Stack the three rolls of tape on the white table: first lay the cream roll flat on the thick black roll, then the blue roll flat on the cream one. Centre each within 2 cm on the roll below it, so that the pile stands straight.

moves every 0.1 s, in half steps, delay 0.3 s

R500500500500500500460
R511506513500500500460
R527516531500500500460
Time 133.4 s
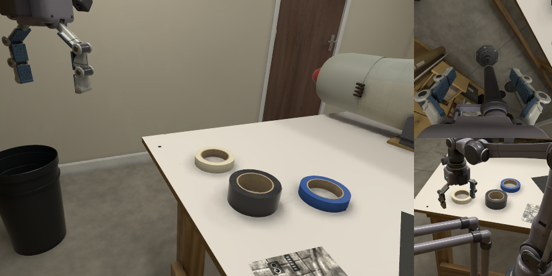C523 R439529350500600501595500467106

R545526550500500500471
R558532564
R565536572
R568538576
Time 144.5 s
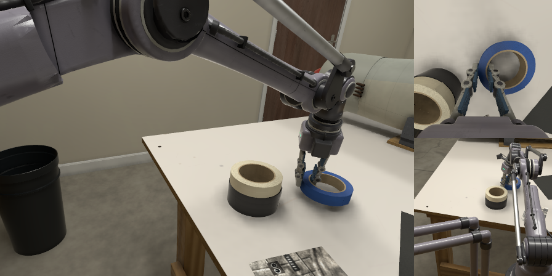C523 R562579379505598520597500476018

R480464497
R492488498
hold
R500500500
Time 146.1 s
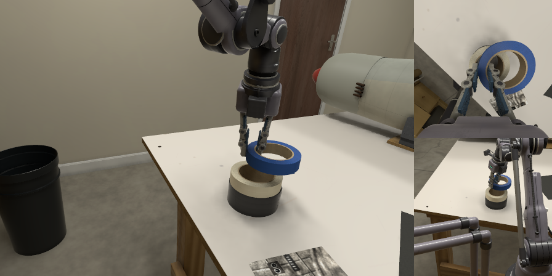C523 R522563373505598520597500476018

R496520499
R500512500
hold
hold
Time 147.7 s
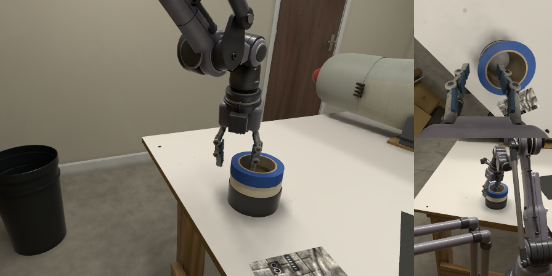C523 R518569372505598520597500476058

R500422500
R500426500
R500436500
R500448500
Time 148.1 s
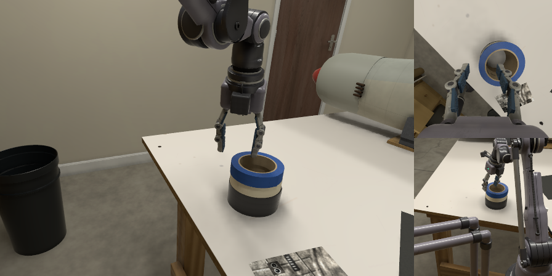C523 R518556372505598520597500476058

R500464500
hold
R500498500
hold
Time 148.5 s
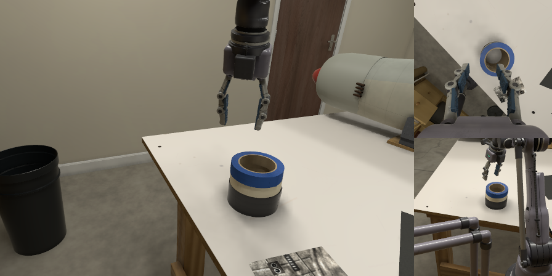C523 R518543372505598520597500476058

hold
hold
hold
hold
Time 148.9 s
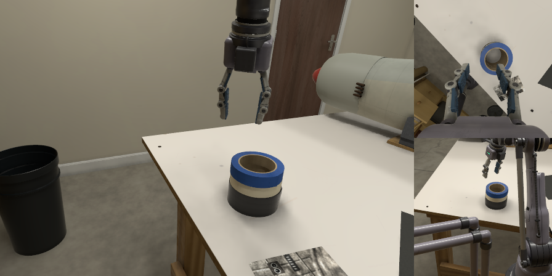C523 R518542372505598520597500476058

hold
hold
hold
hold
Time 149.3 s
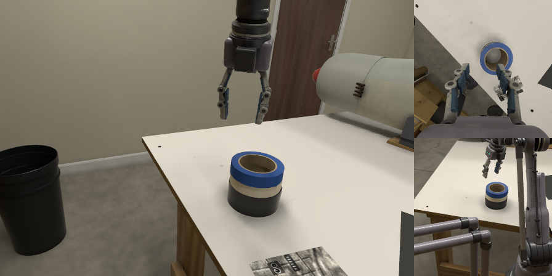C523 R518542372505598520597500476058

hold
hold
hold
hold
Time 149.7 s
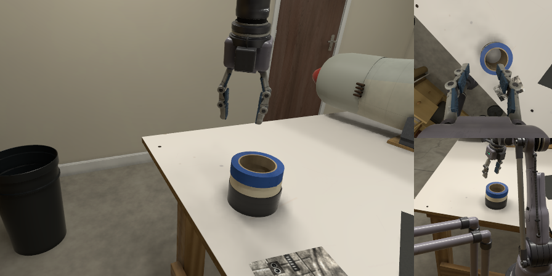C523 R518542372505598520597500476058

done
